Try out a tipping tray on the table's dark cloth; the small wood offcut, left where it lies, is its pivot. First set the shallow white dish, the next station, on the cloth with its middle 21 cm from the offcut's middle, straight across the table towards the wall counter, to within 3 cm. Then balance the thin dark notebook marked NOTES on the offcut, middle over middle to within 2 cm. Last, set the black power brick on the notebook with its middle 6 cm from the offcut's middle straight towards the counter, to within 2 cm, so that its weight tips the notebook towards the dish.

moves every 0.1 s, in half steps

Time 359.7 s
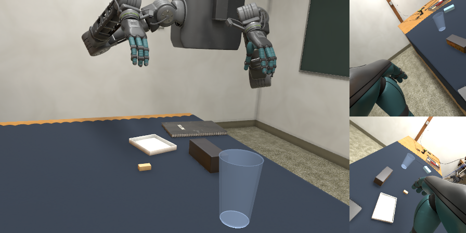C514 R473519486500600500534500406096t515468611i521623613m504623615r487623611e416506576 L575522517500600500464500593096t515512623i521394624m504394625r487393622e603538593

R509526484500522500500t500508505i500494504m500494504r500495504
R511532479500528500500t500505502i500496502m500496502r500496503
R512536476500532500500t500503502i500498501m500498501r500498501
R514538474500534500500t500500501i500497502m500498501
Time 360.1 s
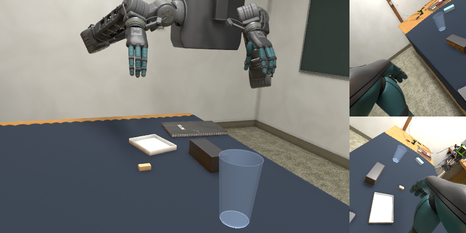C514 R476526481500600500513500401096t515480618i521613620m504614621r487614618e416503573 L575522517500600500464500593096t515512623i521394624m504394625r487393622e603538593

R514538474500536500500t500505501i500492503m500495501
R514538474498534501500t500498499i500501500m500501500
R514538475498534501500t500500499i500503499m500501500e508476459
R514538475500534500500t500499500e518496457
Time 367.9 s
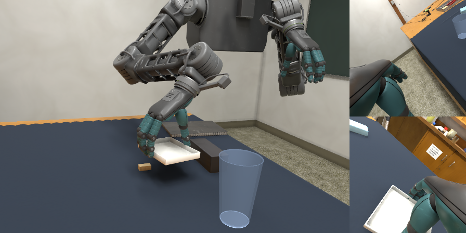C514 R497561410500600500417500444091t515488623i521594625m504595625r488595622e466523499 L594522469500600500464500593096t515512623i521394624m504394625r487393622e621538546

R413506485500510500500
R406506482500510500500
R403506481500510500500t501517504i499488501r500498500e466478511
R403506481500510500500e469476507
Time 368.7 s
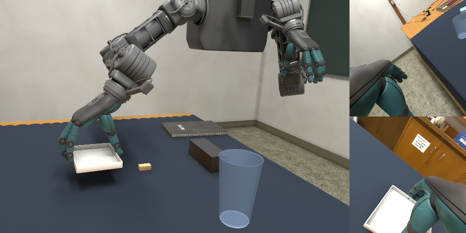C514 R455564403501600501410501457091t516488623i521594625m504595625r488594622e454515502 L594522469500600500464500593096t515512623i521394624m504394625r487393622e621538546

R408508481498510501500
R415514485499508503500
R434524488501508502500
R454532491500506500500
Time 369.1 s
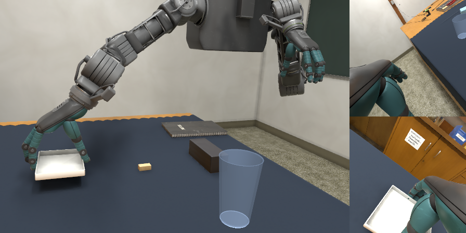C514 R438568399500600501407500463091t516488623i521594625m504595625r488594622e454513500 L594522469500600500464500593096t515512623i521394624m504394625r487393622e621538546

R475532495
R484528497
R491522499t499517504r500498500
R497514499
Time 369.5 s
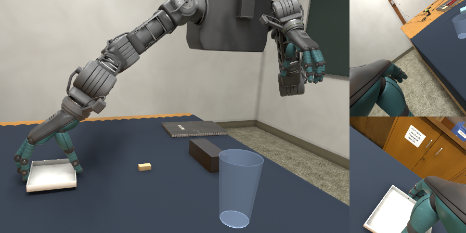C514 R435574399500600500407500464091t515488623i521594625m504595625r488594621e456514499 L594522469500600500464500593096t515512623i521394624m504394625r487393622e621538546

R502510499
R502508499
R500506500
hold
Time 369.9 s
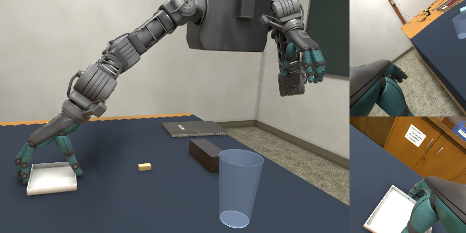C514 R435575399500600500407500464091t515488623i521594625m504595625r487594621e457515499 L594522469500600500464500593096t515512623i521394624m504394625r487393622e621538546

hold
R500498500t499512503i500491501m500497500
Rt500504501i500497500m500499500r500499500
R500498500t500499500i500501500m500501500r500501500
R500498500t500497499i500503500m500504500r500504500
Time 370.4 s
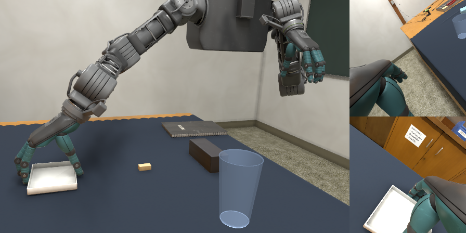C514 R435575399500600500407500464094t515486622i521595625m504596625r487595621e457515499 L594522469500600500464500593096t515512623i521394624m504394625r487393622e621538546

Rt500496498i500505500m500506500r500505500
R500498500t500489494i500519494m500517496r500517496
R500488500t500493496i500516495r500516496
R500478500t500499499i500510496
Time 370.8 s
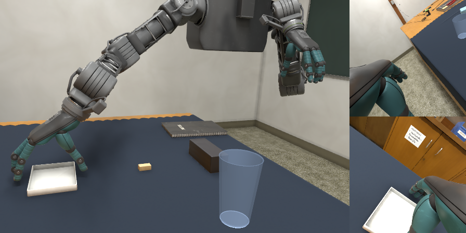C514 R435573399500600500407500464096t515477618i521612620m504612622r487612618e457514499 L594522469500600500464500593096t515512623i521394624m504394625r487393622e621538546

R500464500t502503501e485484501
R500456500
R500460500t501501500
R500472500
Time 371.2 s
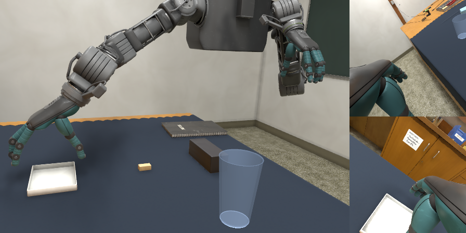C514 R436565399500600500407500464096t517481619i521613620m504613621r487614618e454511500 L594522469500600500464500593096t515512623i521394624m504394625r487393622e621538546

R500486500
R500494500t498500500
R500500500500502500500
hold
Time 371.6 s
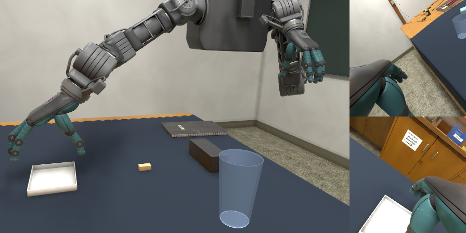C514 R435564399500600500407500464096t515481619i521613620m504613621r487614618e453511500 L594522469500600500464500593096t515512623i521394624m504394625r487393622e621538546

hold
B499500500
B493500500
B482501500
B468501500
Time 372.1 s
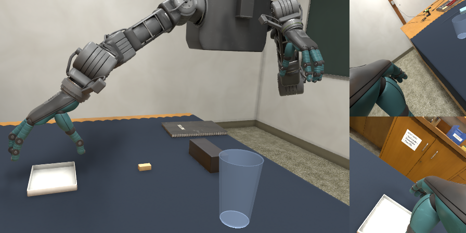C514 R435563401500600500407500464096t515481619i521613620m504613621r487614618e453511503 L593522471500600499464500593096t515512623i521394624m504394625r487393622e620537549

B457500500
B448500500
B441500499
B438500499
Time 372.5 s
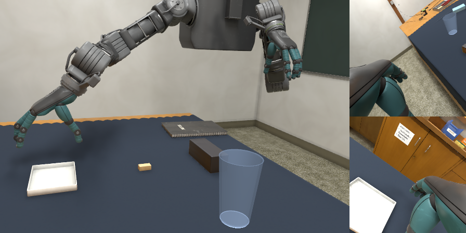C514 R428563419500600500407500465096t515481619i521613620m504613621r487614618e445511523 L586522489500600500464500593096t515512623i521394624m504394625r487393622e612537570

B438501500
B440501500
B444500500
B452500500
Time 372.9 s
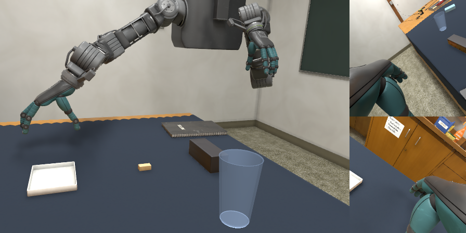C514 R418564445500600500406500465096t515481619i521613620m504613621r487614618e435511548 L576522515500600500464500593096t515512623i521394624m504394625r487393622e603538594

B463500500
B475500500
B487500500
hold
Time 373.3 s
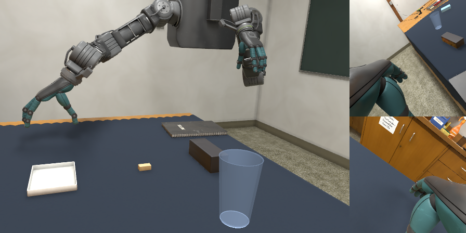C514 R412564460500600500406500465096t515481619i521613620m504613621r487614618e431511560 L571522530500600500464500593096t515512623i521394624m504394625r487393622e599538606

hold
hold
hold
hold
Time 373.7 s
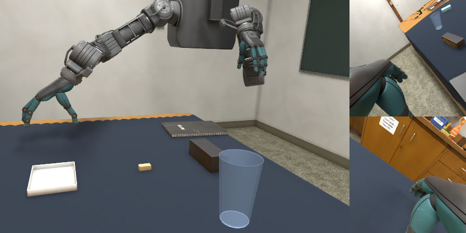C514 R413564458500600500406500465096t515481619i521613620m504613621r487614618e431511559 L571522529500600500464500593096t515512623i521394624m504394625r487393622e599538606

hold
hold
R503500501t500501501m500499501r500499501 L499502498t500499500i500501500m500501500r500501500
R515498507501500497500t500512505i500489505m500488504r500488504 L492508495500498500500t500489501i500511501m500512500r500512500e509496495
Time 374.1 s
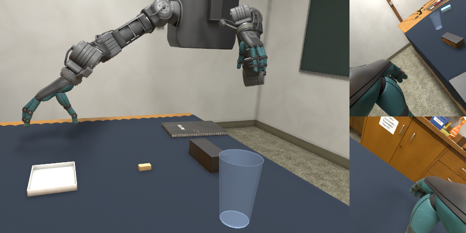C514 R413564459500600500406500465096t515481619i521613620m504613622r487614618e431511559 L571522529500600500464500593096t515512623i521395624m504394625r487393622e599538606

R531496514504502492500 L483518489503494501500t500489503i500507502m500506500r500508500e517490487
R551494524504502488500t500511504i500490504m500489502r500490502 L473528480505492502500t500494501i500504501r500503500e518486480
R567490531505502485500i500493502m500494501r500493501 L465538475505488502500t500495500i500502500m500501500r500503500e517482477
R578488537506502483500t500505500i500493500m500495500r500494500 L462542472506482504500t500483501i500511501m500506500e509478473
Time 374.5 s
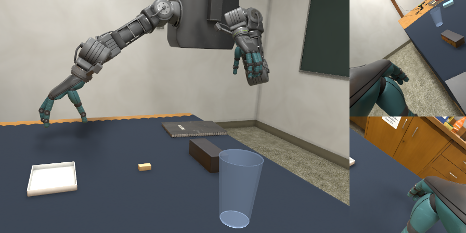C514 R423562464508600503406508466091t515494624i521600625m504599625r487600621e429512562 L565528525499600503458497591084t515501625i521403626m504401625r487402622e602535602

R586488541508502480500t500504500m500495500r500495500 L459544470508478505500t500500499i500502499m500505500e500474470
R589490539509502479500t500504500i500497500r500497500 L462542472511474507500t500495500i500503500m500503500e490472467
R587488538509502479500t500504500i500498500 L464538473512472508500t501485499i500508500m500506500e486470469
R582488538508502480500t500508501i500495501m500497500 L469534475510470509500t500505499i500498499m500499500e481472473
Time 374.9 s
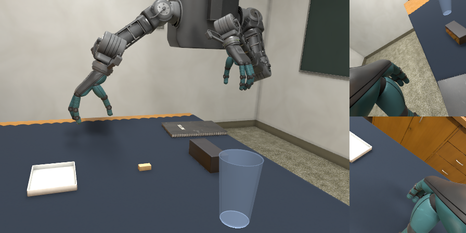C514 R443559472522597508408524468081t515499625i521594625m504595625r487595622e430516565 L556538519493599510442488581067t515490625i521411626m504407625r488405622e601528595

R578490537506502483500t500501500i500499500m500499500 L473530478511468511500i500495499m500498500e478476476
R572492533506502483500t500498500i500501500 L479526482511468511500m500497500e480478480
R567492531507502485500m500501500 L482522485509468512500e482480481
R562492528505502485500 L484518487509468512500e486480484
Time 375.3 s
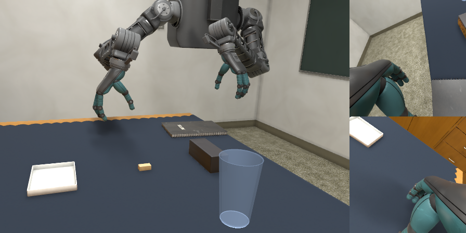C514 R459557480534593511411536471079t515500625i521594625m504594625r487595622e433520566 L551544515482597515426477563079t515500624i521406625m504406625r488405622e596523590

R557494528505502485500e505508502 L487518488509468512500e486482486
R554494525504502488500e492490496 L488516490507468512500e491484488
R551492522505502490500e485480495 L488514492506468515500e497488491
R549492522504500488500e487480494 L493510492504470516500e500490494
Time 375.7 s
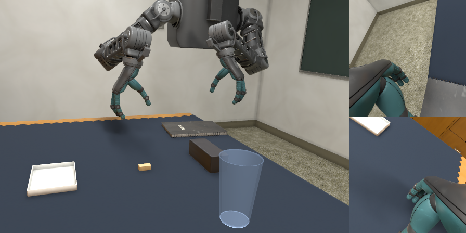C514 R472556486543589513415545474079t515499625i521594625m504594625r487595622e432519566 L547547513469594514416465541080t515500624i521406625m504406625r488405622e594520587

R549494522504500488500e490484497 L493510494503470514500e500492496
R547496523504502488500e492486495 L494512496503468514500e503494497
R544494520503502490500e492488495 L495510498504468516500e505498496
R541494519503500490500e493488494 L497508497504468516500e508500499
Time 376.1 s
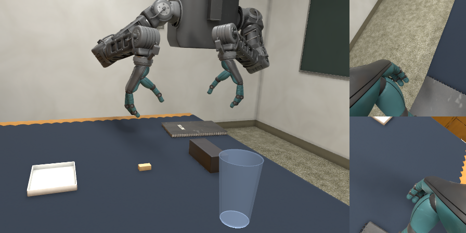C514 R483554491550585515418552475079t515499625i521594625m504594625r487595622e430516565 L545550512455589508413455519080t515500624i521406625m504406625r488405622e594518586

R543494518505500490500e493486494 L497508497501468515500e511500500
R544496520503502490500e493486494 L497510497501468515500e513502501
R542498521503502490500e494488496 L497512497501470515500e513504501
R539502520503500490500e501500497 L497512499501470515500e514506503
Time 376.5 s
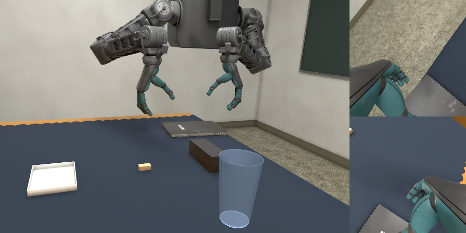C514 R492553495556581516422558477079t515499625i521594625m504594625r487595622e429513564 L544551511445583497417445498080t515500624i521406625m504406625r488405622e597519587

R536504516503500490500e506510500 L496514500501472515500e515508505
R531510514504502492500 L498520501500476513500e517508506
R526514512502502493500 L498522501499480509500e519506506
R518516508500500496500 L498520501498486507500e517506504
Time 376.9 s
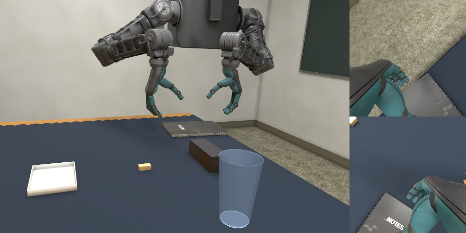C514 R499555498560578517425563479079t515499625i521594625m504594625r487595622e430515564 L543555510439579487423438484080t515500624i521406625m504406625r488405622e601520588

R511512507 L500514500500490504500e512504504
R505506502 L500508500499494503500e507502502
hold
hold
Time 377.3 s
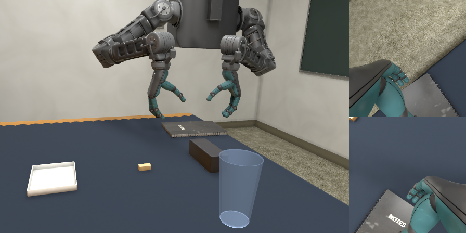C514 R501557499562577517426564479079t515499625i521594625m504594625r487595622e431516564 L543557510438577482426436479080t515500624i521406625m504406625r488405622e602521588

R500500500
R500502500 L500502500
R501514502 L499512503e508498499
R501530502 L499524503e516494496
R501542504 L500534504e518494497
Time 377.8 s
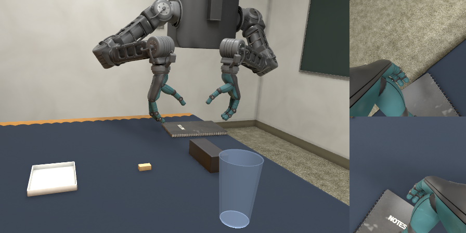C514 R501561499562577518426564479079t515499625i521594625m504594625r487595622e431517565 L543561511438577482426436479080t515500624i521406625m504406625r488405622e604520588

R501544504 L500538504e516496498
R500536500 L501532502e512496498
R500524500 L500522500e507496497
R500516500 L499514498e507494495
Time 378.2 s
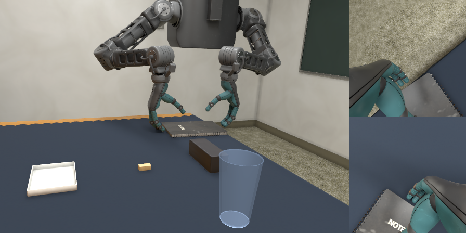C514 R501568500562577518426564479079t515499625i521594625m504594625r487595622e432519566 L543567511438577482426436479080t515500624i521406625m504406625r488405622e607520588

R498512501 L500512500e507494495
hold
Ri500502500
Ri500503500
R503502501501500497500m500501500
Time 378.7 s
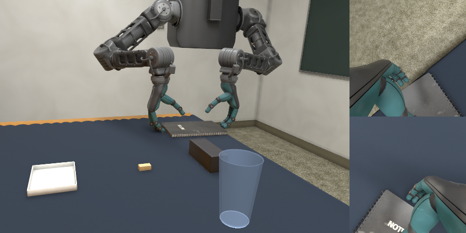C514 R501569499561577517426564479078t515499625i521592626m504594625r487595622e432519567 L543568511438577482426436479080t515500624i521406625m504406625r488405622e608519587

Ri501504499
R501504502i501505499
hold
R501498502 L500502500
R503492501i501506499 Le504492494
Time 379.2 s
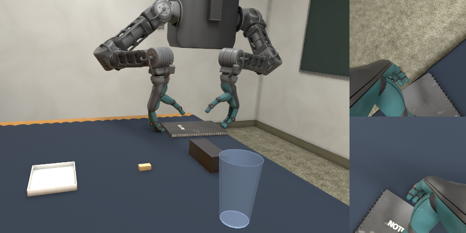C514 R501569500562577518426564479079t515499625i521593625m504594625r487595622e432519567 L543568511438577482426436479080t515500624i521406625m504406625r488405622e608519587

R505492502 L496502500
R509496501i500501500 L492500496e501486491
Ri500498501
R503500501i500497501
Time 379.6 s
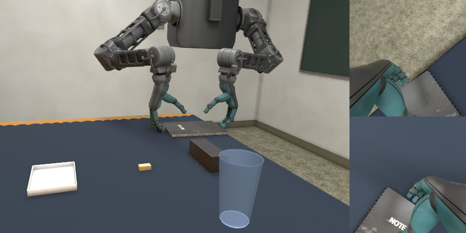C514 R502568500562576518427565479081t515499625i521597625m504594625r487595622e432520566 L542568511438576482426436479080t515500624i521406625m504406625r488405622e608516586

hold
hold
hold
R505500502 L493500498
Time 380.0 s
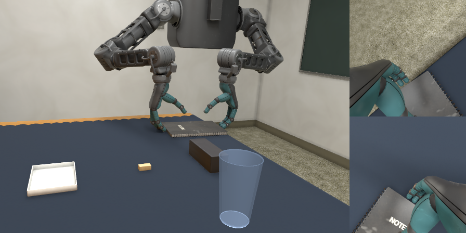C514 R503568500562576518427565479080t515499625i521595626m504594625r487595622e432520566 L542569511438577482426436479080t515500624i521406625m504406625r488405622e608516586

R510500505 L488500496
R513500506 L486500497
R515502505500500500500i500498500 L486500497
R512502504i499497500m500498500 Lm500502500
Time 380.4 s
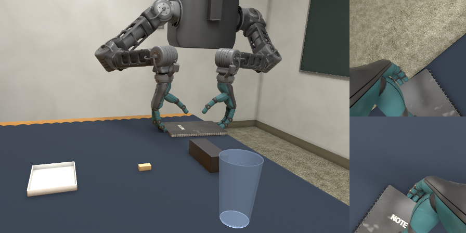C514 R504568501561577517426564479083t515499625i521598625m504598625r487596621e433520566 L540569510439577482426436479083t515500624i521403625m504403625r487404622e606516585

R512502504m500496501 L489500498i500503501
R512502504i499495501m500495501 L489500498i500504501m500505501
R512500504i500494501 L487498499i500505501r500502500
R513492506i500493501m501493501r500498500 L487490499500502504500i500506501m500506501
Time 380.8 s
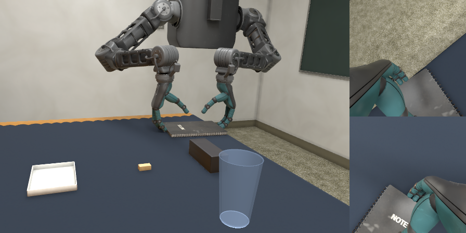C514 R505567501561578517425563479084t515499625i521599625m504599625r487597621e434520566 L540568510440578483425437479084t515501624i521402625m504401625r487403621e605515584

R513478506i500492501m501492501 L487476499i500507501m500508501r500503500
R514462503i500490502m501491501 L486460497i500509501
R513450501i500489502m500490501r500498501 L486448497m501510500r500503501
R513446501i499488502m500488501r500498501 L486444497i501511502m501512500
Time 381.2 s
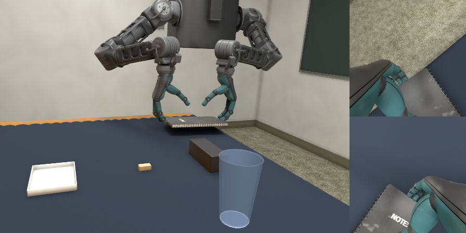C514 R505559501560578517425563479085t515499625i522599625m504600625r487595622e433519564 L540560510440578483425437479085t515501624i521401624m504400625r487405622e605513583

R511448502i499487501m500487500r500499500 L485444499m500513500
R514458503i499487502m500486500 L485454499i500512502m500514500r500502500
R514470503i499486502m500486500 L484466497i500513502m500514500
R515482505m500486500 L482480498i500514502m500515500
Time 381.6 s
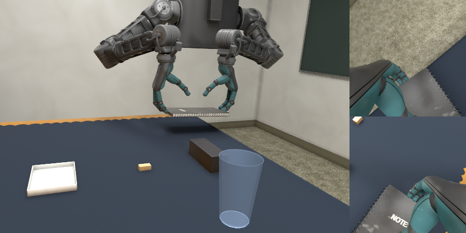C514 R505551501560578516425562479084t515499625i521598625m504598625r487594621e433517562 L540552510440578483425437478084t515501624i522402625m504401625r488406621e606511582

Ri499485501m500485499r501500500 L482490498m500516500
R515500505m500484499r501501500 Li499515501
Ri500484501 Lm500517499
Rm500484500 Li499515501
Ri500484501 Li500515501m500517499
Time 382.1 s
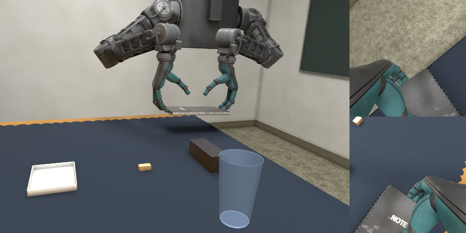C514 R504550501560578516424562479082t515499625i521596625m504597625r488594621e433516562 L540552510440578483425438478082t515501624i521404625m504403625r488407621e606510582

Rm501484500r500501500 Li500515501m500517499r500499500 B503500497
Li500516501m500518499 B508500492
Rm500484500r499500500 Lr500498501 B513500486
Ri499484502m500484500 L481494494i499516502m500518499 B518500480
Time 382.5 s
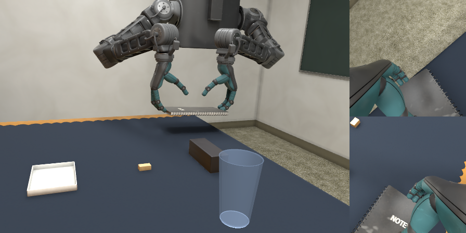C514 R502550499560578515424562481081t515499625i521595625m504596625r488595622e433516562 L538552507440578485424438480082t515501624i521404625m504404625r488407622e606510577

Lm500518499r500497500 B523500475
Lm500519499 B529501470
Rm500484499 Li500517501r500497500 B534502465
Lm500519499r500497500 B539503460
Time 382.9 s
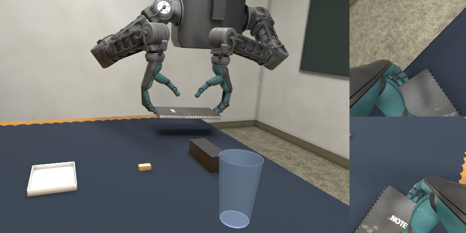C514 R495550492561579510423562487081t515499625i521595626m504595625r487595622e430516560 L532552498439578489423438485081t515501624i521404625m504404625r487405622e604510560

Ri500484501m501483499 Li500517501m500519499r500499500 B544505455
Lr500501500 B548507451
B552509447
B556512444
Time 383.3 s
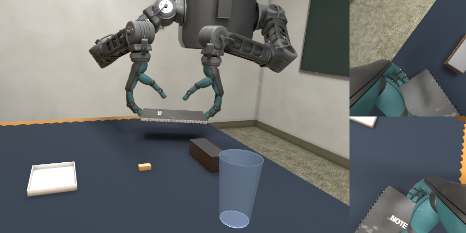C514 R482550480562579500421562499080t515499625i521595626m504595625r487595622e430516558 L520552480438579499421438498080t515501624i521406625m504406625r487404622e602510532

B560516441
Ri499484500 B562520438
B564523436
B565527435
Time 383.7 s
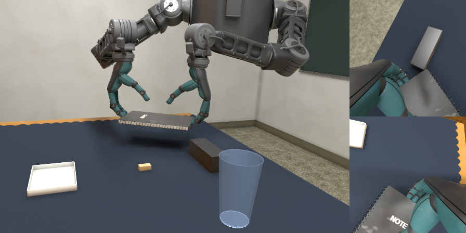C514 R472550470561579490422562512080t515499625i521594625m504594625r487595622e433516554 L509552463439579509422438511080t515501624i521406625m504406625r487405622e597510497

B564531433
B563534432
B562538432
Ri499485501m500484500 B560541433
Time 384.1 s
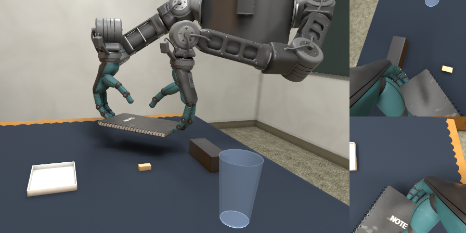C514 R462550460558579478427562528080t515499625i521594625m504594625r487595622e442516552 L496552446442579522426438527080t515501624i521406625m504406625r487405622e591510461

B556543434
B552544435
Lm500518500 B548545436
B544546438
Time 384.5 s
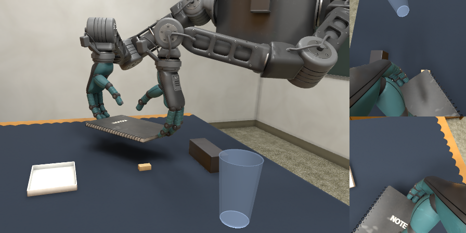C514 R456550455551579465435562544080t515499625i521594625m504595625r487595622e456516549 L487552433448579534434438543080t515501624i521406625m504406625r487405622e584510431

B539545441
B534543444
Ri500484502 B530541448
Lm500518499 B526539452
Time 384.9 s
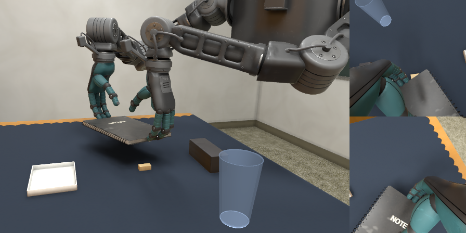C514 R455550455545579457443562554080t515499625i521595625m504595625r487595622e472516547 L482552428455579543442438553080t515501624i521406626m504406626r487405622e577510409

R515502488 B522536456
Rm500483499 B518532460
B514528465
Rm500483499 B511524470
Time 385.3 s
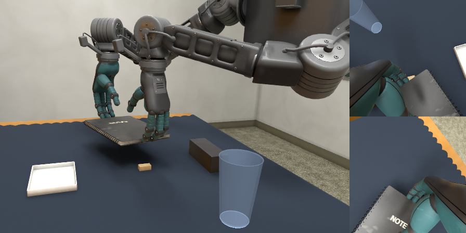C514 R457550456539579452450562560080t515499625i521595626m504595625r487595622e485516546 L480552426460579547449438560080t515501624i521406626m504406625r487405622e572510396

Ri500483500 B509519476
Li500515500 B506515482
Rm500483499 Lm501517499 B504511487
B503506492
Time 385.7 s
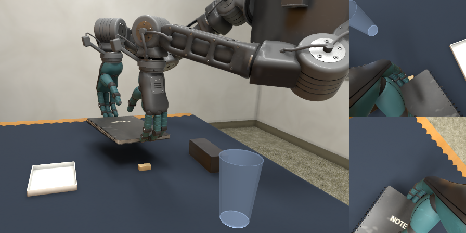C514 R458550457536579450454562564080t515499625i521594625m504594625r487595622e491516546 L480552426464579550453438563079t515501624i521406625m504406625r487405622e570510390

hold
Li499514501
Ri499485501 Lm500517499
hold
